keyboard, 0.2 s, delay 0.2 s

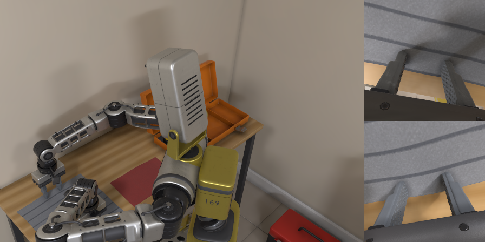R -428 1194 1063, 0 100 0, -68 0 -74, 48. L -250 1194 895, 0 100 0, 67 0 74, 48. Base. Camera 1208, 4 61 79, 100 -6 0

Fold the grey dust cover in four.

R> x6 L> s1 x6
